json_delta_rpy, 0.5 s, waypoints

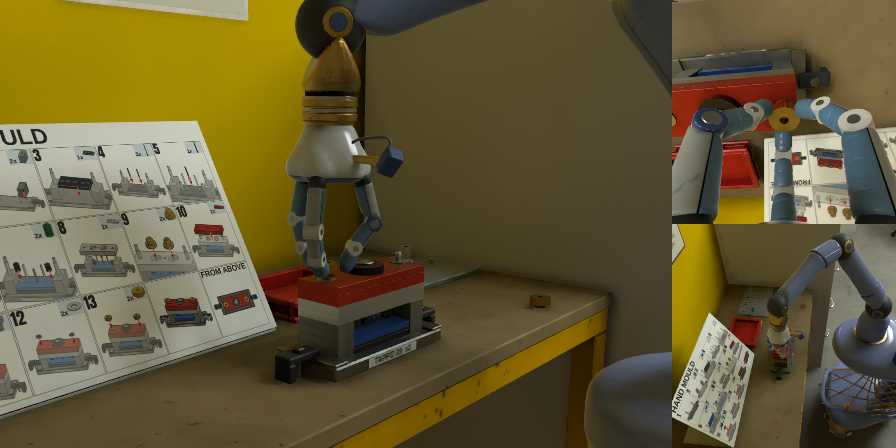R 445 267 121, 1 1 -100, 52 86 1, 24, tips 0 -20 146, 17 10 146, -18 10 146. Base. Camera -137 834 295, 70 -70 -16, -71 -71 1

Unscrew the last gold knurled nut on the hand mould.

{"arm": {"position": {"x": 0.3, "y": 0.1, "z": 0.9}, "rotation": {"roll": -0.7, "pitch": -0.2, "yaw": 63.5}, "grip": 0.07, "thumb": {"thumb_x": 0.0, "thumb_y": 11.3, "thumb_z": -4.8}, "index": {"index_x": -13.2, "index_y": -8.1, "index_z": -7.1}, "middle": {"middle_x": 15.0, "middle_y": -6.1, "middle_z": -7.0}}, "base": {"forward": 0.0, "left": 0.1, "turn_left": 0.0}}
